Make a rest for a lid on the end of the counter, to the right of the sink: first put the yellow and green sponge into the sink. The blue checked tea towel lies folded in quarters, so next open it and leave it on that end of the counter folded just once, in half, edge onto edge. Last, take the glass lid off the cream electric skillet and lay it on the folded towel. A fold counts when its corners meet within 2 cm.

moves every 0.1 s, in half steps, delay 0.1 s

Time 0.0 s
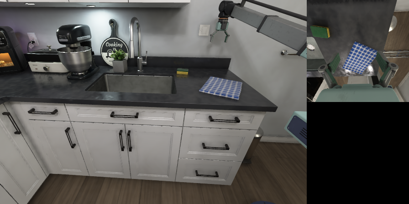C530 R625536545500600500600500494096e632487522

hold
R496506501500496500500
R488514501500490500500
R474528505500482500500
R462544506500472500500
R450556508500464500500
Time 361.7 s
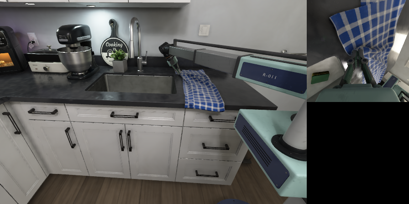C530 R555595542556582490581443485001e535548526

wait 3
R498500509500498500500
R494500516500496500500
R492500525500494500500
R491500527500494500500
R493500527500494500500
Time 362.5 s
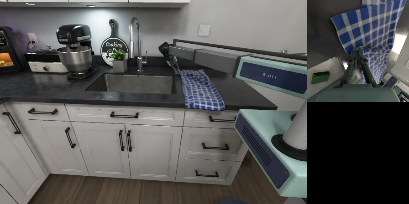C530 R555595544556582491581443487001e535548528

R492500525500494500500
R495500518
hold
hold
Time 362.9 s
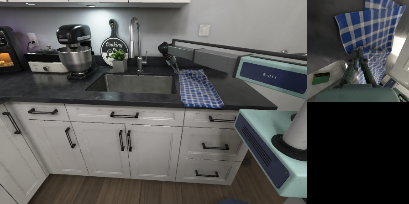C530 R554595548557582493581443489001e534548531

hold
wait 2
R500498500500500500511
R500494500
hold
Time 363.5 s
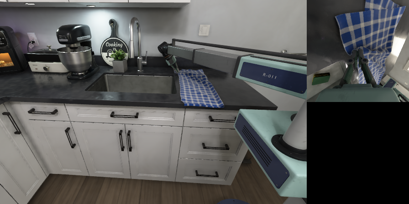C530 R553595549557582493581443490003e533548531

R500494500
hold
R498496501
R492486500
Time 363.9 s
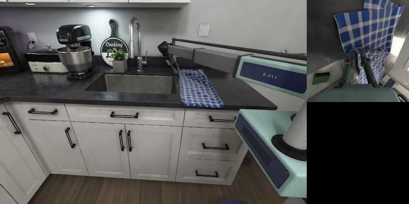C530 R553594549557582493581443490013e533547531

R486474502500500500503
R480462504
R479458506500500500506
R484462511502500506500
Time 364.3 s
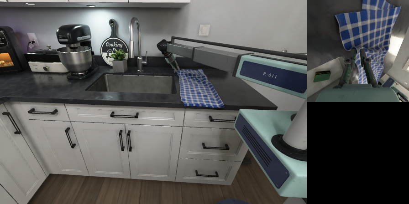C530 R551590549557582493581443490017e532544531

R490470515502500516505
R499476525504500528500
R505480532504500536504
R508482537506500542500
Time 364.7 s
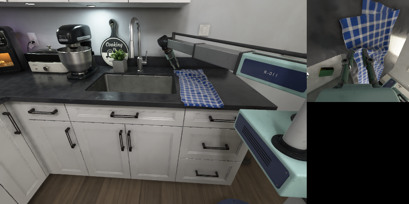C530 R550585552549587494586451489027e533537533

R509484541506500544505
R510484543507500546500
R510484543505500546505
R509486541504500545500
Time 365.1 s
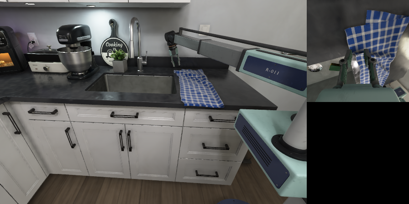C530 R551582558526596497596474488036e545530537

R508488537505500540500
R507490531505500534500
R505492524503500526500
hold
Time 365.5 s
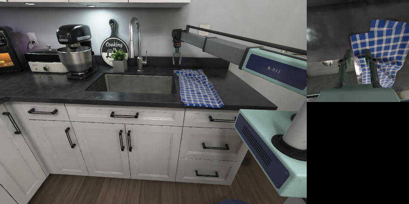C530 R552580564505600500599495487038e558526541

R502498506
hold
hold
R516506498500500500506
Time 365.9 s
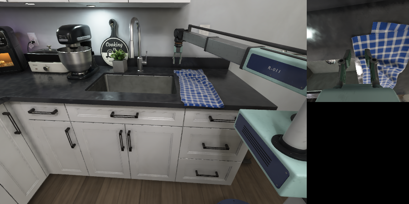C530 R553580565500600500599500487038e562525542

R532512497502500499515
R563522495
R585530493502500499512
R606536491
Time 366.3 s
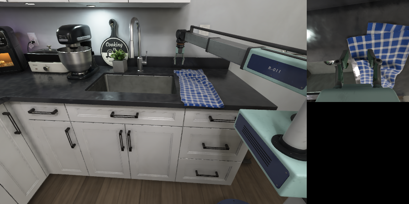C530 R559582565500600501599500487057e566527541

R613542489502500499511
R616544490
R607548490
R581550494
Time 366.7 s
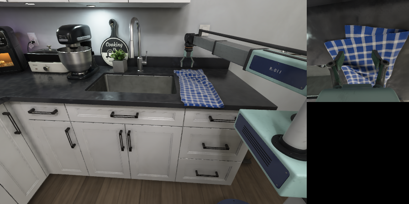C530 R577589563500600501599500487075e581532539

R551552496
R522550498
R508542500500500500493
R506524500
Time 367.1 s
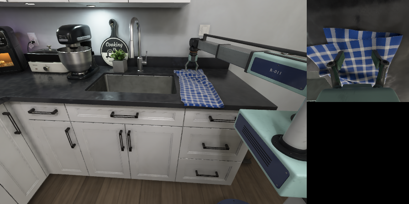C530 R585597562500600501599500487075e591540537

R508508500502500499483
R512502497
R514504498500500500490
R516502498
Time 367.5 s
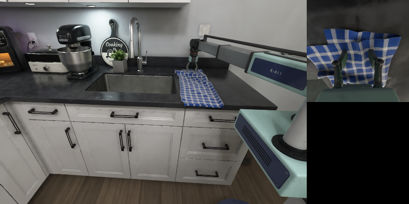C530 R586598562500600502599500488056e592541537

R516504500498500501490
R516504500500500500490
R516504498500500500490
R516504498499500498490
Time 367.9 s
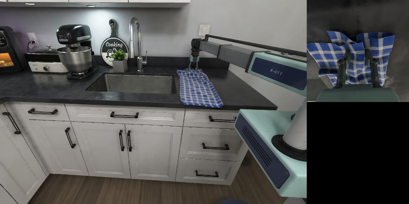C530 R589597562500600502599501487037e594541537

R516504498499500498490
R516504498
R514504498500500500497
hold
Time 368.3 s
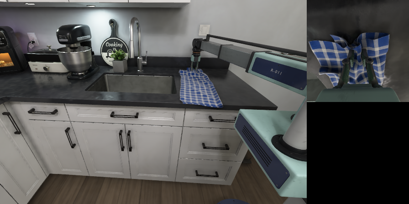C530 R591597562500600502599500487019e596541536

hold
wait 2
R504506501500500500509
R506506500500500500519
R508506500
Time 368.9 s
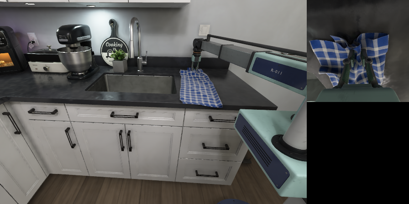C530 R592597562500600502599500487019e597541536

R508506500499500498527
R506506500
R506504498500500500510
R508506500
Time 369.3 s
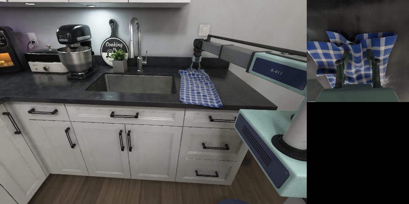C530 R593597561500600502599500488048e598541536

R508506498500500500510
R508506500
R508506500500500500508
R508506500
